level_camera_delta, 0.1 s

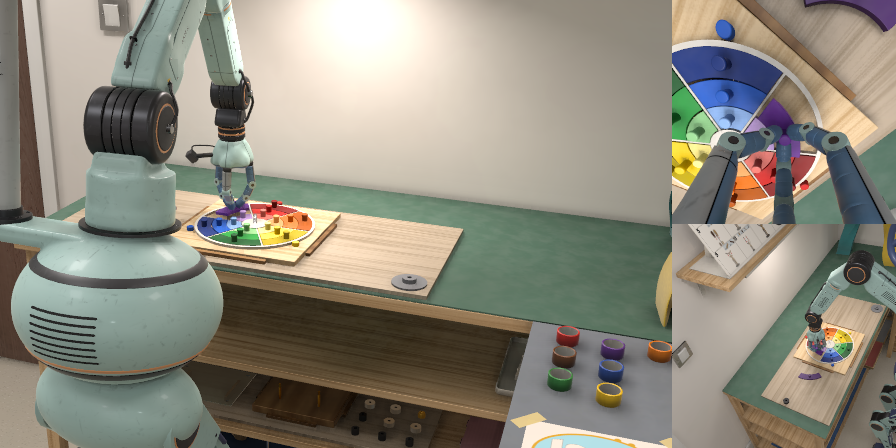R -218 680 1870, 0 100 0, 19 0 98, 7, tips 0 -11 146, 11 6 146, -10 5 146. Base. Camera 734, 1 36 93, 100 -2 0

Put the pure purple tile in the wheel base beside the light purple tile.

R501502499500500500493t500510495i485492491m514493491
